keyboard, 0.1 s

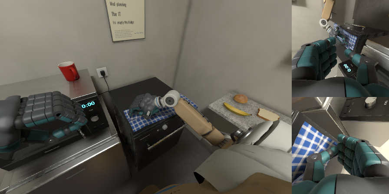R -76 475 456, -78 57 26, -54 -82 18, 0, tips 0 -21 178, 43 0 182, 14 0 182, -14 0 182, -43 0 182. L -235 264 205, 69 52 51, -38 86 -35, 26, tips 0 27 180, 43 -24 183, 14 -24 183, -14 -24 183, -43 -24 183. Head -31 39. Camera 604, 0 63 77, 100 0 0

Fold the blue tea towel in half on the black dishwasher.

R> f6 s4
